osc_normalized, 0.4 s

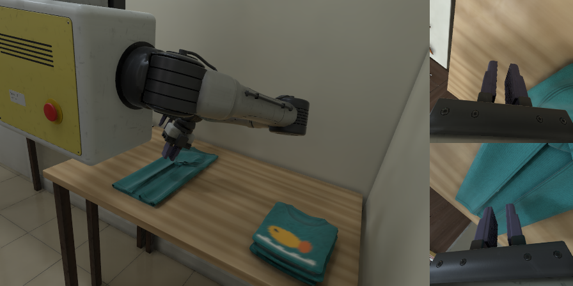R 329 -27 89, -31 25 -92, 72 -57 -40, 17. L 536 153 98, -15 39 -91, 29 -86 -42, 16. Base. Camera -392 -537 533, 83 39 -40, 47 -87 12

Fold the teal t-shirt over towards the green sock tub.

[0.000, 0.000, 0.000, 0.000, 0.000, 0.000, 0.65, 0.000, 0.000, 0.000, 0.000, 0.000, 0.000, 0.67, 0.002, -0.105, 0.000]
